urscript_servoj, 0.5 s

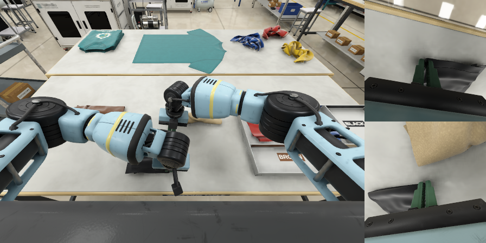R joints 98 3 -97 65 -89 73 61, 506 48 835, -12 15 -98, 0 -99 -15, 4. L joints 96 17 -104 116 64 -90 102, 348 48 835, 12 14 -98, 0 99 14, 7. Torso joints 453. Base. Head 0 52. Camera 160 -1 1361, 62 0 -79, 0 -100 0
servoj([1.7019, 0.0460, -1.6881, 1.1267, -1.5507, 1.2768, 1.0605]) # right
rq_move(245) # right
servoj([1.6790, 0.2932, -1.8087, 2.0256, 1.1213, -1.5706, 1.7884]) # left
rq_move(239) # left
set_torso([0.453])
set_base([0.000, 0.000, 0.0000])
set_head([0.0003, 0.9080])

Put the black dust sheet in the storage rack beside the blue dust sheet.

servoj([1.7619, 0.0150, -1.6822, 1.1317, -1.5274, 1.3632, 1.1057]) # right
rq_move(255) # right
servoj([1.7173, 0.3573, -1.7453, 2.1147, 1.1580, -1.5766, 1.7899]) # left
rq_move(240) # left
set_base([0.000, 0.000, 0.0003])
set_head([-0.0009, 0.9071])
